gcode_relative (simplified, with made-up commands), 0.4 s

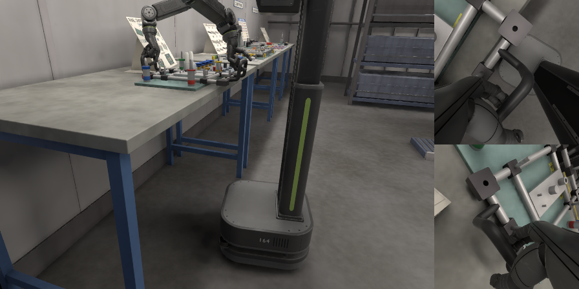R 619 -47 926, 50 27 -82, -87 13 -48, 32, tips 12 17 105, 20 61 105, 5 61 106, -8 34 54, -18 33 49. L 146 22 940, -83 29 -47, -48 7 88, 32, tips 13 -16 105, 20 -61 106, 5 -61 105, -9 -35 54, -19 -34 48. Base. Camera 71 1213 1071, 15 -91 -39, -99 -17 3

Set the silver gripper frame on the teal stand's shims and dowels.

T1 G91 G1 X-8.7 Y-4.7 Z14.2 A0.0 B0.0 C0.0 S31.7
T1 M100 (ring) 0.0 -0.7 1.0
T1 M100 (little) -0.5 0.5 1.1
T2 G91 G1 X13.1 Y-4.6 Z8.1 A0.0 B0.0 C0.0 S32.1
T2 M100 (thumb) -0.1 -1.2 0.2
T2 M100 (ring) 0.1 1.5 1.1
T2 M100 (little) 0.3 -0.1 1.1
